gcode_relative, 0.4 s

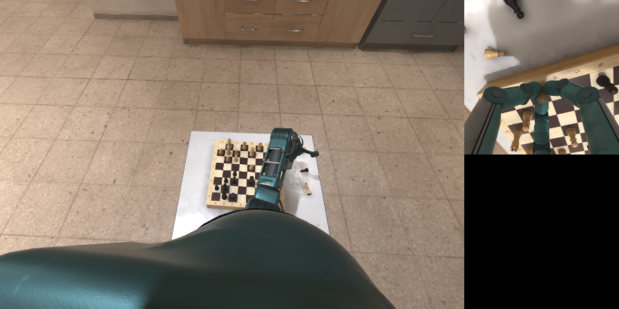R 573 -32 484, 0 0 -100, -84 54 0, 5, tips 0 -10 152, 10 6 152, -10 6 152. Camera 94 23 1264, 48 17 -86, 34 -94 0

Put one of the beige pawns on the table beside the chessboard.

G91 G1 X-6.1 Y-29.7 Z-11.0 A0.0 B0.3 C-15.4 S0.0
